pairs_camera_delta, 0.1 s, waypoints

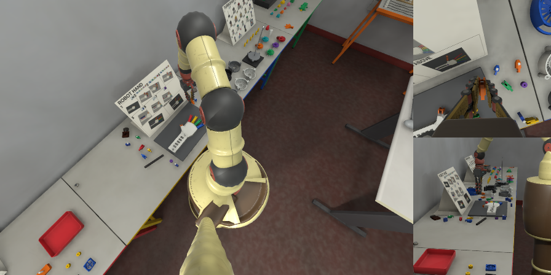R -111 -272 1091, 0 40 92, 83 -51 22, 16. Camera 973, 0 -40 -91

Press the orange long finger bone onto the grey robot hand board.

position x=-25 y=+54 z=-24 rotation rx=-0.4 ry=+0.6 rz=+2.3 grip=-16
